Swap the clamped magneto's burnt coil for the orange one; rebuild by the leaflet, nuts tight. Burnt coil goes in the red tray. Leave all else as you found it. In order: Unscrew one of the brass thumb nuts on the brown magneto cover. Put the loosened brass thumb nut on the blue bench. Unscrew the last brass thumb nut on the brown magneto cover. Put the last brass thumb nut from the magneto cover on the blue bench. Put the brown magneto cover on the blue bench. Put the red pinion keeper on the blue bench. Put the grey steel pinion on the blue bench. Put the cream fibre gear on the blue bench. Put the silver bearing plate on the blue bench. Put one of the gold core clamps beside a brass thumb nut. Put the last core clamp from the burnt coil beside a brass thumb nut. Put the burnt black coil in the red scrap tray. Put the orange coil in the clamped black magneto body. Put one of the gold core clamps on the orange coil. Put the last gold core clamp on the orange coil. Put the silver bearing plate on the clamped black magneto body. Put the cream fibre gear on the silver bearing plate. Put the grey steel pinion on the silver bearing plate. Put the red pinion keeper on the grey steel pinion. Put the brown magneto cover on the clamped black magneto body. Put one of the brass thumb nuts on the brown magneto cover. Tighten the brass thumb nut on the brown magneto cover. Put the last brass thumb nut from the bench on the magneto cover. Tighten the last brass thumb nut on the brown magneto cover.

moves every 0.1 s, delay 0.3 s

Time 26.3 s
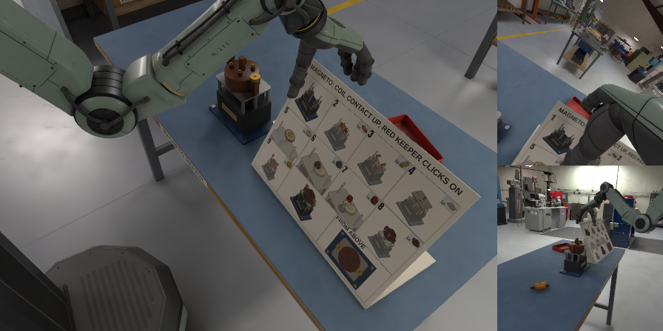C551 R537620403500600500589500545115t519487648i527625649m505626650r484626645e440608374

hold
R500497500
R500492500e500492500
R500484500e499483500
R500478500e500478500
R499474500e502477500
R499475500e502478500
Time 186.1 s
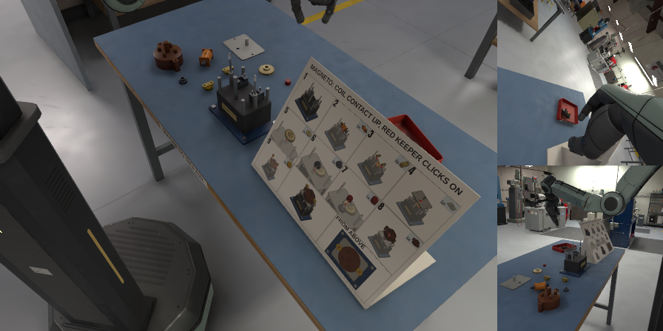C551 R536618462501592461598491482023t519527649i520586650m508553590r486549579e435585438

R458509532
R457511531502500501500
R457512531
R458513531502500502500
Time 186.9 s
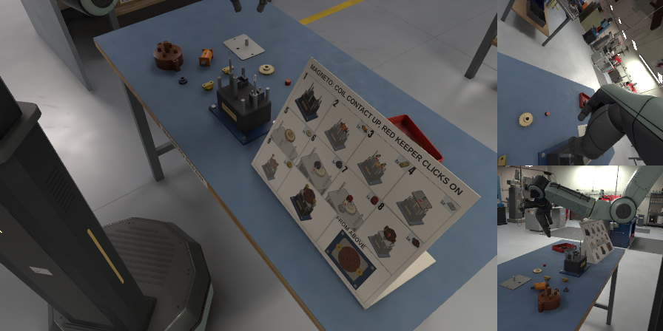C551 R498626491500594467598494482023t519527649i520586650m508553590r486549579e418590443

R464526527503500501500
R467530524504500501500
R472534520504500502500
R480535515504500502500
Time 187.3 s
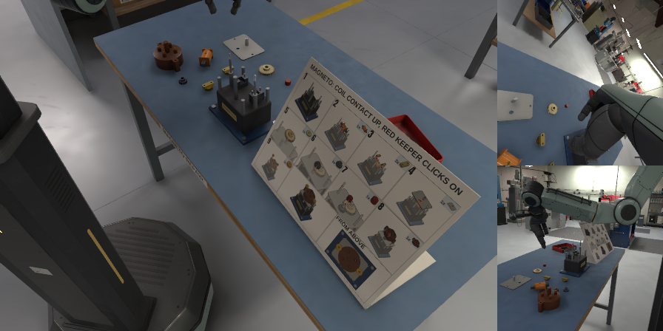C551 R482634503499595469598496483023t519527649i520586650m508553590r486549579e411590446

R487534510504499502500
R492530505503499501500
R496525502
R499518501502500501500
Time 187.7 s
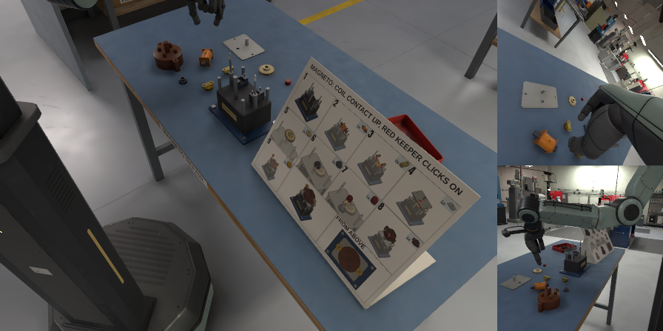C551 R468650514497597474598498483023t519527649i520586650m508553590r486549579e407590449

R500512500
R500506500
R500502500
hold
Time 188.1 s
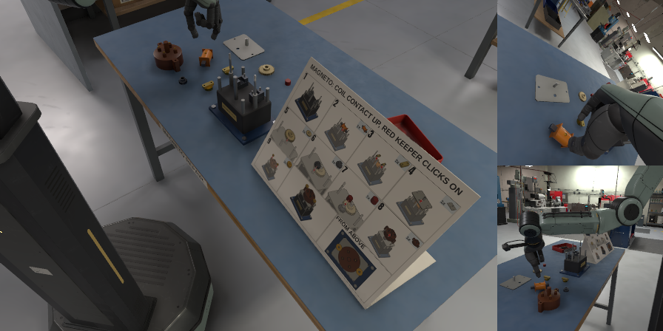C551 R466661515496597477599500484023t519527649i520586650m508553590r486549579e407589450

hold
hold
R500501500
hold
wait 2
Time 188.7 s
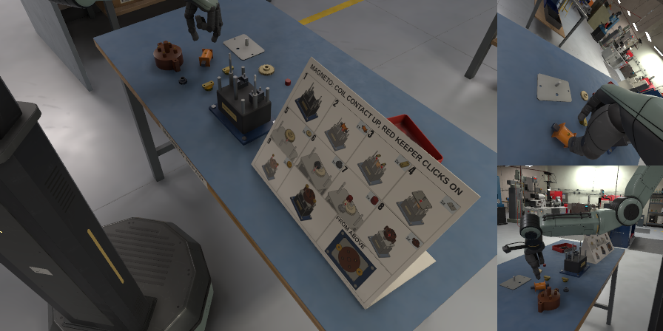C551 R466663515496597478599500483023t519527649i520586650m508553590r486549579e407589450

R500510500
R499520500
R499525500
R500526501500499499500
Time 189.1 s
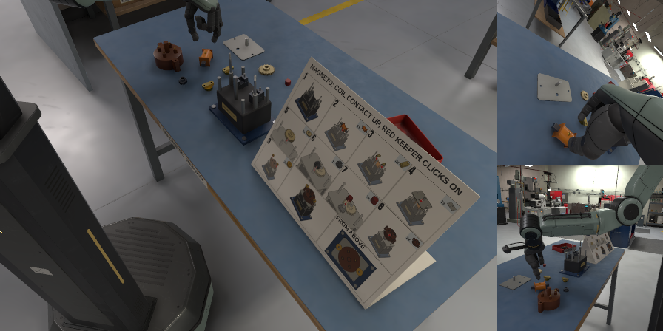C551 R466664515496597478599500484023t519527649i520586650m508553590r486549579e407589450

R500523500
R500517500501500500500
R500508500
R500503499
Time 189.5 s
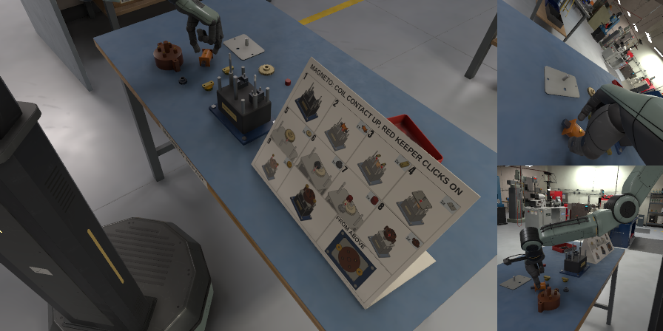C551 R466675515497597477599500484023t519527649i520586650m508553590r486549579e408587454

hold
hold
hold
hold
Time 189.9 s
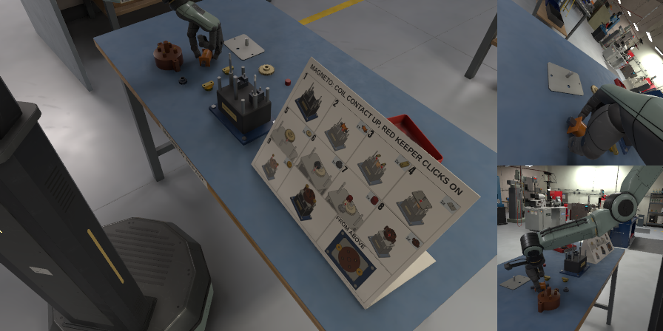C551 R466679515496597478599500484023t519527649i520586650m508553590r486549579e409586455

hold
Rt500503500i500495500
Rt500505500i500494500
Ri501494500
Rt500504500i501494500
Rt500504500i500499499
Rt500504499i500494498
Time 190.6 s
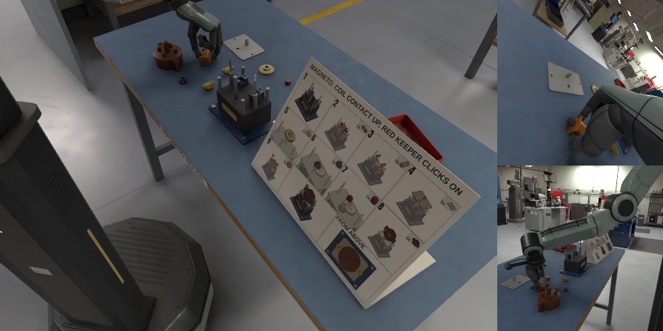C551 R466679515496597478599500484017t520531649i520581650m508553590r486549579e409586455

Rt501514496i502484495m500500497r500500498
Rt502524493i504474492m500499496r500500496
Rt503526492i505472491
Rt503527492m500500496r500500497
Rt503527491m500500496r500500497
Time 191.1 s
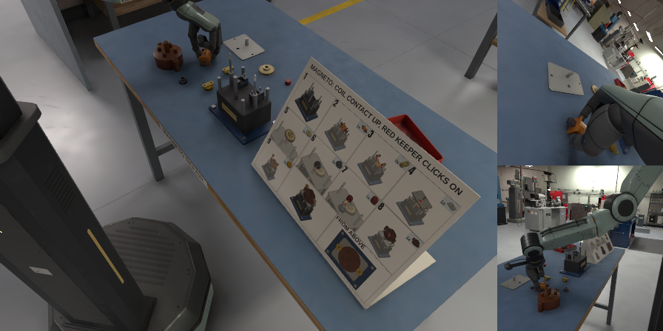C551 R466679515496597478599500484013t520533648i520578650m508553588r486549578e409586455

Rm500500496r500500497
Rm500500496r500501497
Rm500500496r500501497
hold
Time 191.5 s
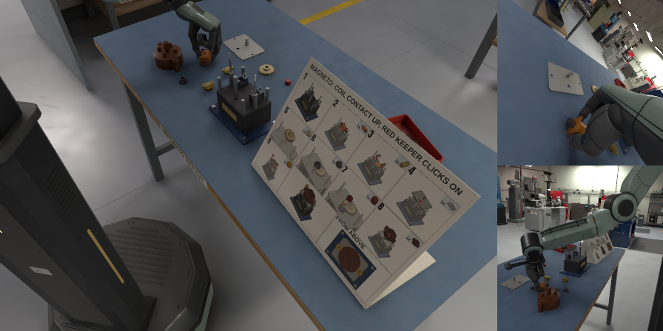C551 R466679515496597478599500484013t520533648i522577650m508552583r486549574e409586455

R500498500m500501497r500501497
R500493500
R500488500
R500485500m500501498r500501499
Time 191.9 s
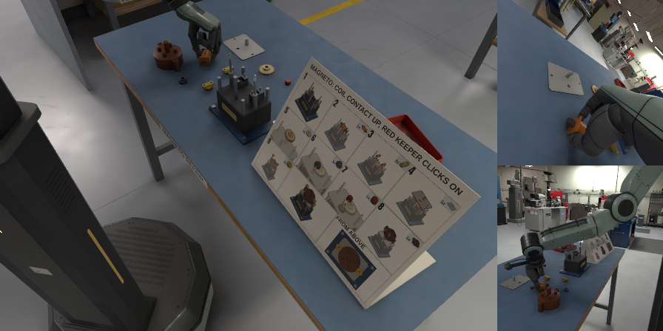C551 R466679515496597478599500484012t520533648i522577650m508552579r486550570e409586455

R500486500
hold
hold
hold
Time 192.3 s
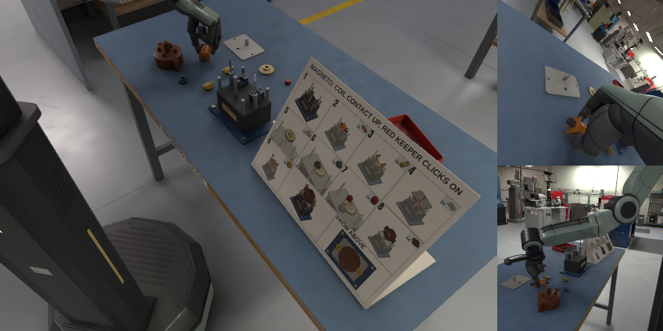C551 R466674515496598478599500484013t520533648i522577650m508554576r486551568e408588453

hold
R500485500499497500500
R501470498499494500500t504527491
R502463495500492500500
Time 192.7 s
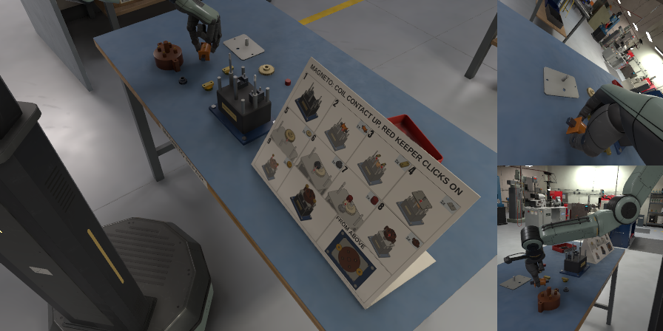C551 R466673515496597478599500484013t520533648i522577650m508554575r486551568e408588452

R503461491499491501500
R506459487498491501500
R510460482498490501500
R513462475499488501500
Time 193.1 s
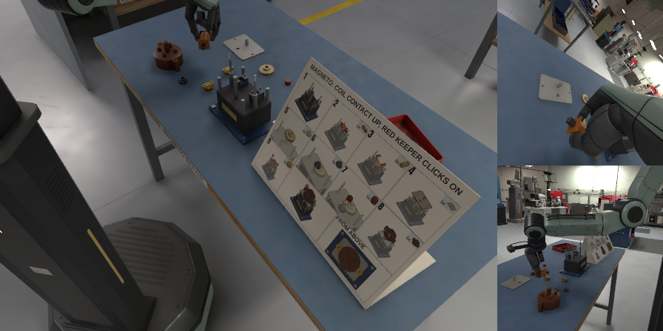C551 R466660514498597477600500494013t520533648i522577650m508554575r486551568e406591446

R516465468499487501500
R518470462498487500500
R520476459498487500500
R522482457498488501500
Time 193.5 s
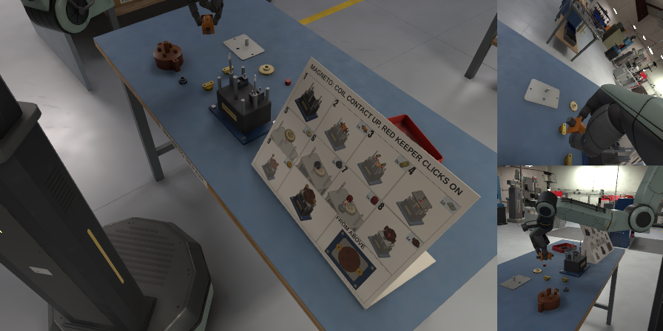C551 R471642504501597476599502511013t521533648i522577650m508554575r486551568e404596435

R523487455498489501500
R523491454499490500500
R523494453499490500500
R523496453498491500500
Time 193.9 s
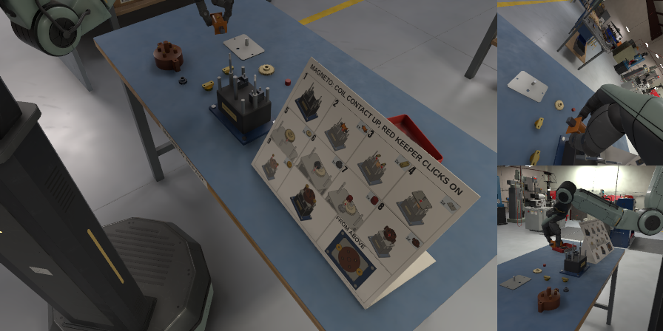C551 R481633485505597474595504530013t521533648i522577650m508554575r486551568e401599422

R523498454498491500500
R521504457499491500500
R517514465499492500500
R512523476499494499500
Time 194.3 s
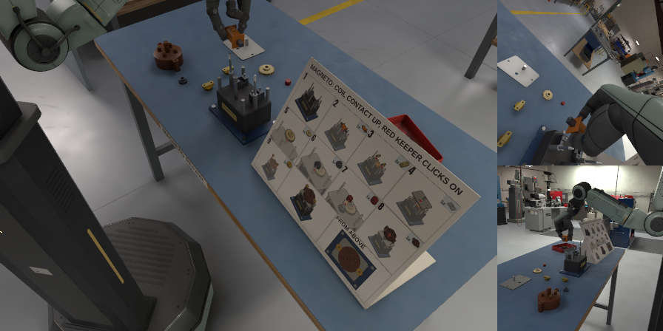C551 R490631467507596474590505543013t521533648i522577650m508554575r486551568e398600412

R505530489499496499500
R500531498
R499527501
R499520501t504527491i503474490
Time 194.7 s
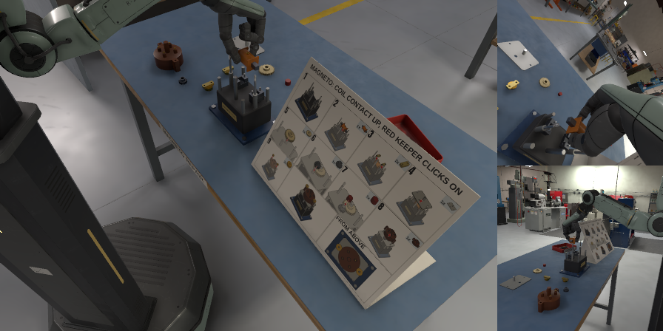C551 R498637451510596474584506554013t521533648i522577650m508554575r486551568e395600409

R499512501
R500506501
R500502500
R500500500
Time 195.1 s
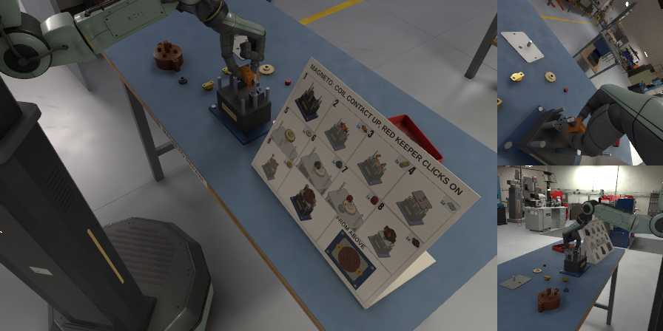C551 R498649450510596474583506555013t521533648i521577650m508554575r486551568e392601407

hold
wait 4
R500503500501498498500
R500507499501496497500
R499508500501496498500t500527491i504475491
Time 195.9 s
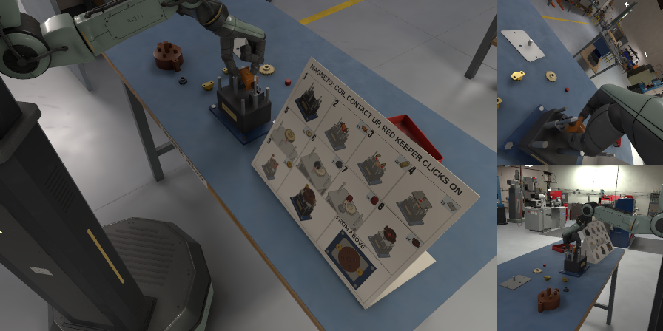C551 R498650451511596474583506555013t522533649i521577650m508554575r486551568e392601407

R499506501500496499500
R499503501
R500500501
hold
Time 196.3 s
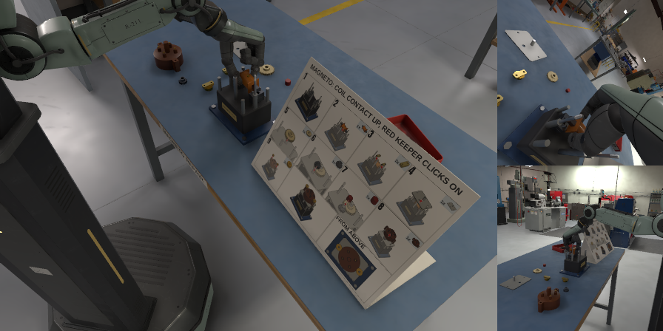C551 R498653451515596476581503559013t522533649i521577650m508554575r486551568e390601406

hold
R500500500t501525492i504476492
R500501500t500522493i503480493
R499501500500502500500t500519494i503482494
R498500499500505500500t500518495i503483495
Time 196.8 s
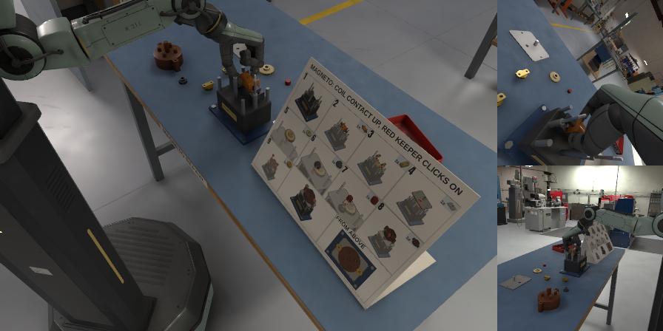C551 R498654451515596476580503560013t522533649i521577650m508554575r486551568e390601406

R498500499500507500500t500516496i503484496
R499499499500506500500i502485496
R501500500500500500500t501515496i502485496
R503502501500496499500i501485496
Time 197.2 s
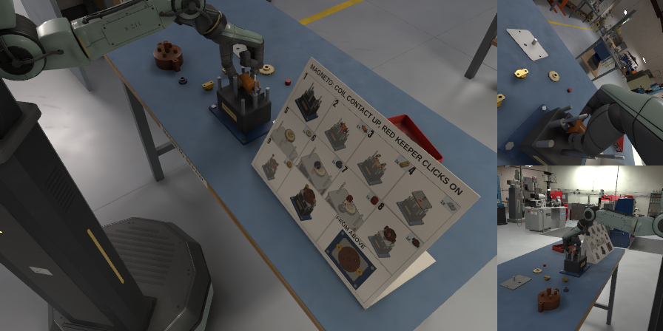C551 R498655451514596475582503557014t521533648i521577650m508554575r486551568e390601406

R503502500500496500500t502514496i502486496
R501501499
R500502499t500514496i502487496
R499502498
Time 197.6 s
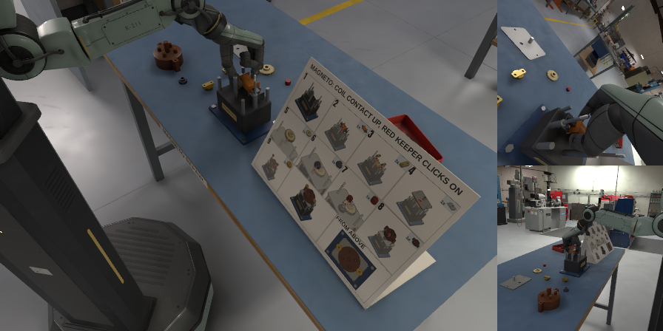C551 R498655451514596475583502555014t520533648i521578650m508554575r486551568e390601406

R498502497t499514497i502488497
R498502497
R499502499
hold
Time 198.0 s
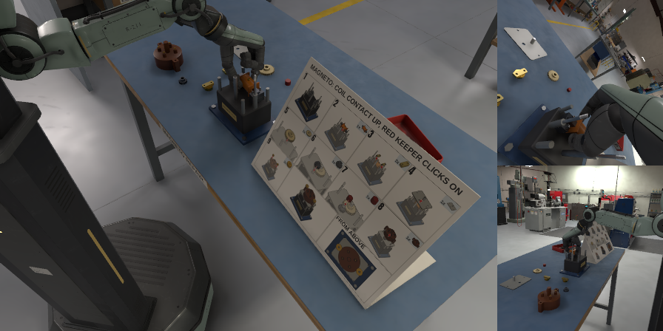C551 R498655451514596476582502557014t521532648i521577650m508554575r486551568e390601406

R501500500
R500500500
R500500500
hold
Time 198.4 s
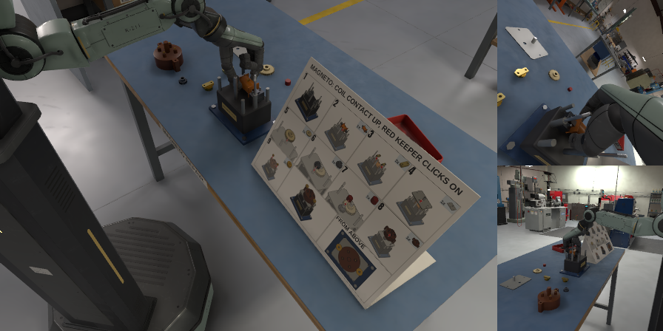C551 R498656451514596475582503557014t521533648i521578650m508554575r486551568e390601406

hold
hold
R500501500
R500503500
R500503500
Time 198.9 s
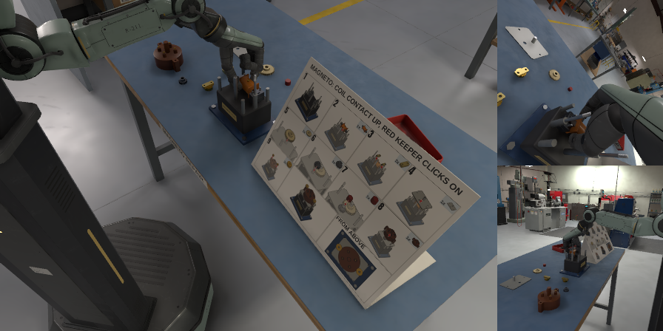C551 R498656451514596475582503557014t521533648i521578650m508554575r486551568e390601406

hold
hold
hold
hold
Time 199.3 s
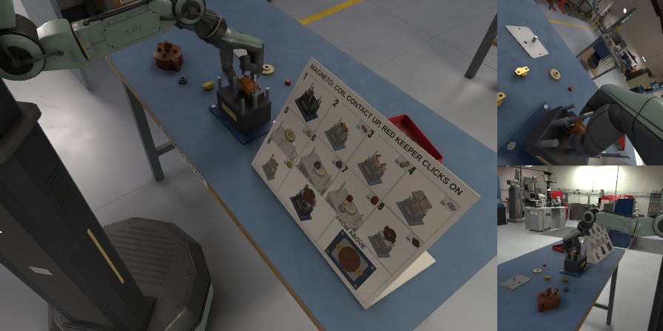C551 R498658451514596475582503557014t521533648i521578650m508554575r486551568e390601406

R500500500
hold
hold
R500500500t500510497i501490497
Rt500503499i500497499
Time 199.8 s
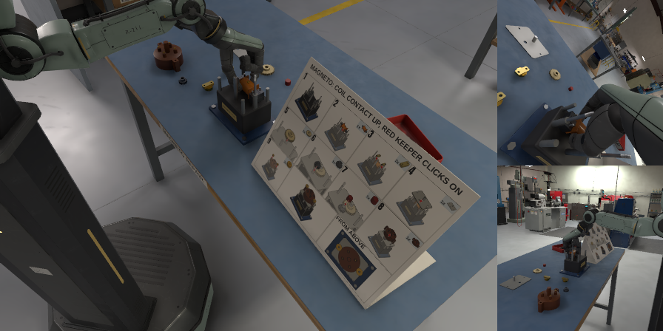C551 R498658451514596475582503557014t520533648i521578650m508554575r486551568e390601406

Rt500499500i500501500
R500499499
Ri500501500
R500500500t500499500
Rt500497500i500503500
Rt500493500i499507500m500499504r500499503
Rt499491500i499510500m500498508r500498507
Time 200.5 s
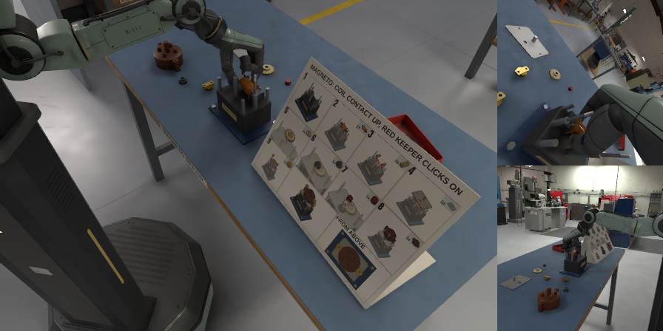C551 R498658451514596475582502557017t520531649i521580650m508554575r486551568e390601406

Rt499492500m500499510r500497508
Rt499492500m500499508r500499507
Rt499491501m500500506r500500505
Rt498491501r500500503
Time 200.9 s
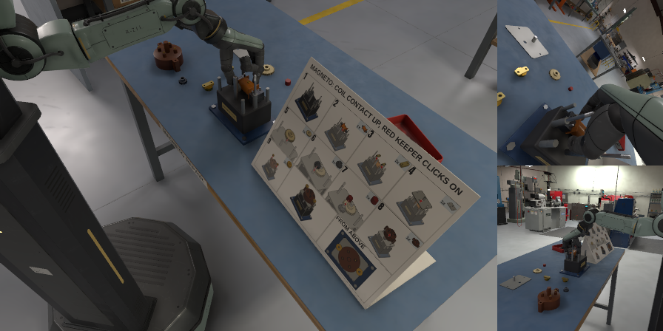C551 R498658451514596475582502557024t521527648i520587650m508553579r486550571e390601406

Rt498491501
R499499498t496493500
R500492498t495494500r500500501
R500484498
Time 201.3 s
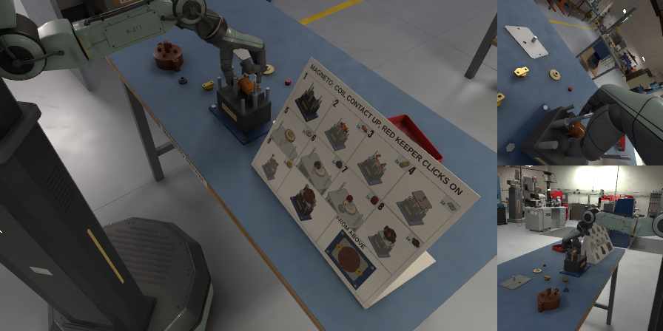C551 R498658451514596476582502557030t522522649i520591650m508552589r486549579e390601406

R501479499t494497500
R501477499t494499500
R501473499t494501499m500500501
R500468500500500500500t493502499
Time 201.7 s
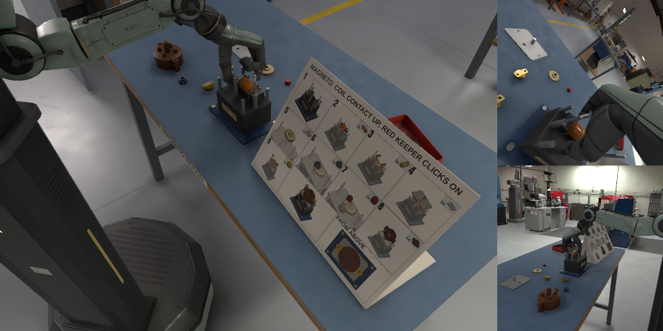C551 R498655451514596476582502557035t522518649i520591650m508552589r487548580e390601406

R493466506502500501500t493503499
R484469514503499502500t497504500
R474482524504499503500t503503500
R466496531505500504500t504503500
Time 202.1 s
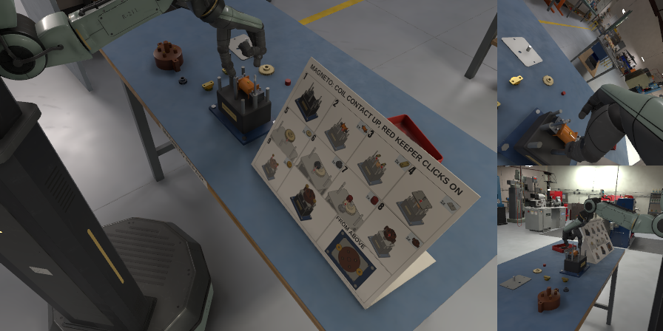C551 R498645451514596476582502557036t521517649i520591650m508552589r487548580e391601407

R464507533506500505500
R466515531507499505500
R470525527507499504500
R475533523507500504500
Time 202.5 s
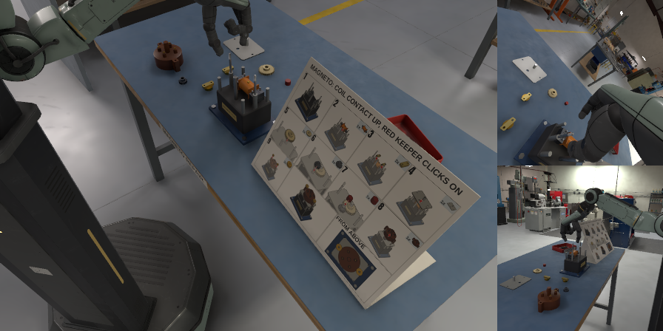C551 R487634461511598482582501557032t518521648i520591650m508552590r487548580e389601405

R481539517507500504500
R487540511506499503500
R492538506505499503500
R496533503504500502500
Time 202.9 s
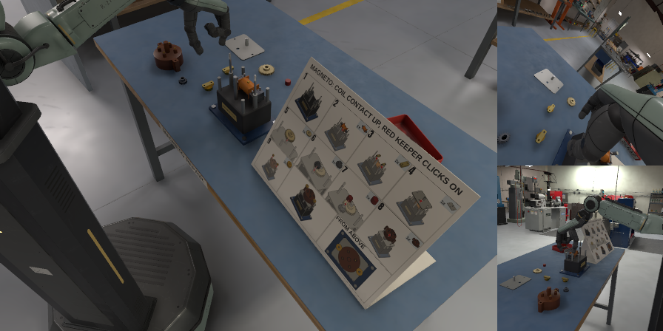C551 R473645474505599491582501558031t519521648i520591650m508552590r487549580e385600401

R499527501503500501500
R499521500502500501500
R500514500
R500508500
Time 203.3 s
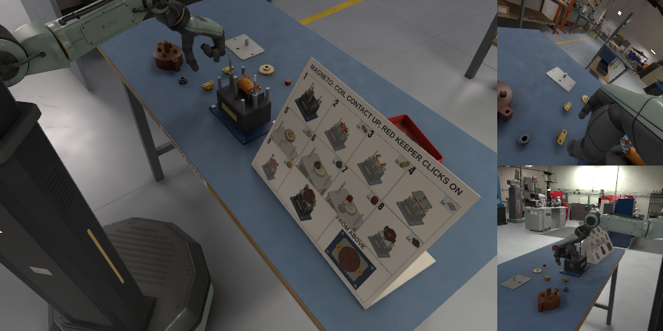C551 R469661477501600498581500558031t519521648i520591650m508552590r487549580e383600400

R500504500
hold
hold
hold
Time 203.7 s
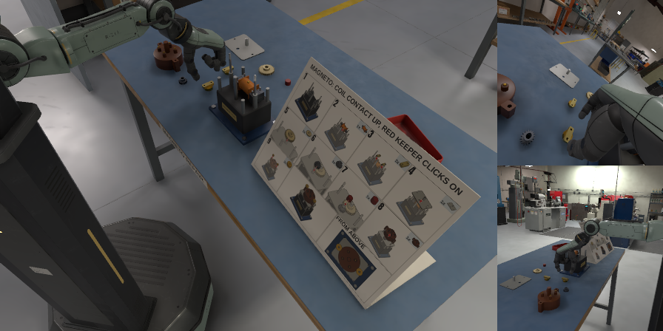C551 R469668478500600500581500559031t519521648i520591650m508552590r487549580e383600400

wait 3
R500512500500501500500
R500522500
R500523500500501500500
R501518500
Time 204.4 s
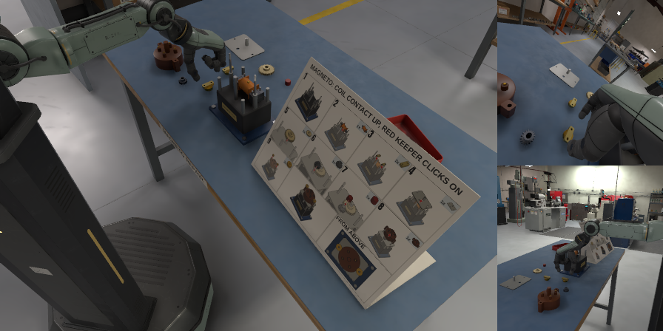C551 R469668478500600500581500558031t519521648i520591650m508552590r487548580e383600400

R500510500
R500503500
hold
hold
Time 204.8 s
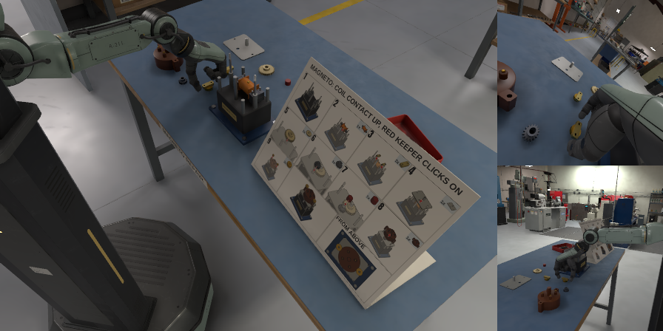C551 R469678478500600500582500557031t519521648i520591650m508552590r487548580e385600401

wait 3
Rt501503500i500496500
Rt501504500i500494500
Ri500494500
Rt500504500i500494500
